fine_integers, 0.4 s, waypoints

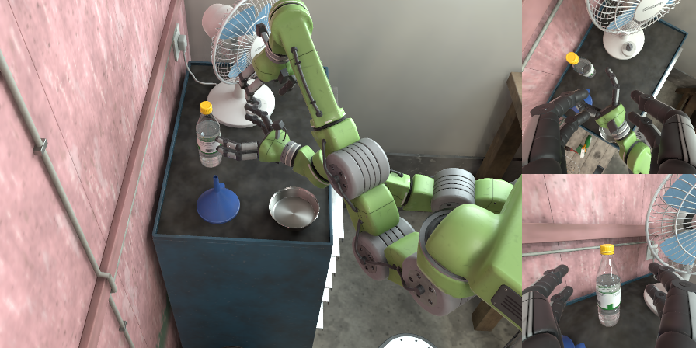R 721 140 176, 96 29 0, 29 -96 0, 115, tips 18 -66 146, 18 65 147, -18 65 147, -18 -65 147. L 663 94 325, 34 -6 -94, -29 -96 -4, 60, tips 18 38 146, 18 -38 147, -18 -38 147, -18 38 147. Camera -45 747 1215, 46 -42 -78, -67 -75 1
72120,14046,17571,-20659,-3058,-20657,11495,1842,-6595,14620,1842,6500,14655,-1842,6497,14655,-1842,-6496,14656,66294,9425,32499,30513,-4643,5439,5989,1842,3825,14645,1842,-3764,14675,-1842,-3761,14676,-1843,3758,14675

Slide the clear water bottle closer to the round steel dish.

72095,14067,12879,-20663,-3054,-20652,11508,1842,-6591,14621,1842,6521,14650,-1842,6524,14650,-1842,-6524,14649,66298,9447,27806,30514,-4639,5435,5912,1842,3756,14667,1842,-3759,14671,-1842,-3759,14672,-1842,3756,14672
